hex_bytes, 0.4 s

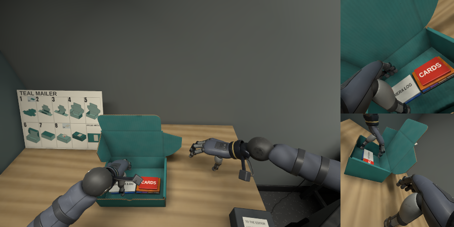R 131 545 355, -25 96 13, -85 -29 45, 88, tips 15 -5 124, 21 98 125, 4 99 125, -12 98 122, -27 98 106. L -179 604 308, 0 100 0, -1 0 -100, 88, tips 15 5 124, 21 -98 125, 4 -99 125, -12 -99 122, -28 -99 105. Base. Camera 1522, 0 64 77, 100 0 0

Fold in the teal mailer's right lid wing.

6CD8D88457808896481658008008008008008008008008008008008008008008008047FF9A280080080013C800800800800800800800800800800800800800800800800800800
